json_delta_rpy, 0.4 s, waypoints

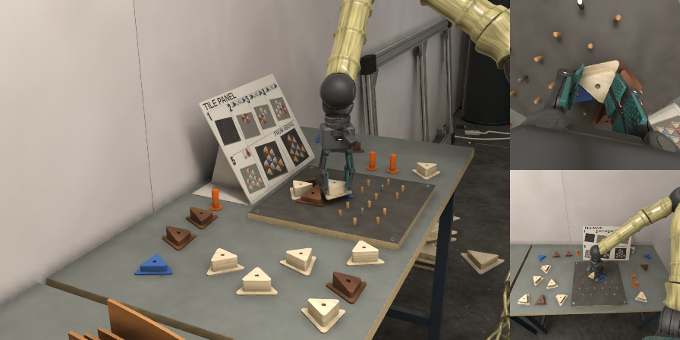R 546 -375 76, 0 1 -100, 94 -35 0, 46. Base. Camera 1254 821 625, -35 -87 -35, -92 38 -3

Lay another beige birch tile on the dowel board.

{"arm": {"position": {"x": -0.4, "y": -0.3, "z": -15.9}, "grip": 0.31}, "base": {"forward": 0.1, "left": 0.0, "turn_left": 0.0}}
